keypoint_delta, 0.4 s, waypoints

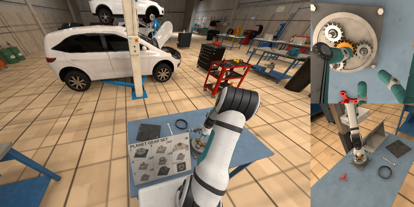R 391 774 511, -2 100 4, 61 -2 79, 59, tips 0 -38 147, 112 -36 130, 22 30 147, -22 30 146, -110 -36 131. Base. Camera 883, 0 63 78, 100 0 0

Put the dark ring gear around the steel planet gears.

R470503563502500482500501511t500495500i500500500m503505500r497505500l497499497 B500500500
